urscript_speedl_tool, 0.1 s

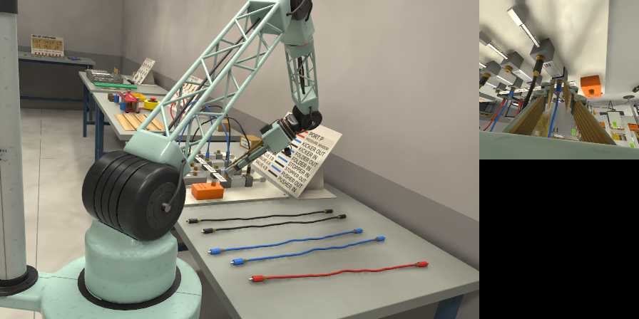R 32 445 1358, -71 71 5, -7 0 -100, 25. Base. Camera 534, 4 29 96, 99 -13 0

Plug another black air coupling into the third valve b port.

speedl(in_tool([-0.008, 0.007, -0.114, 0.00, 0.00, 0.00]), a=5)
rq_move(218)
set_base([0.000, 0.000, 0.00])
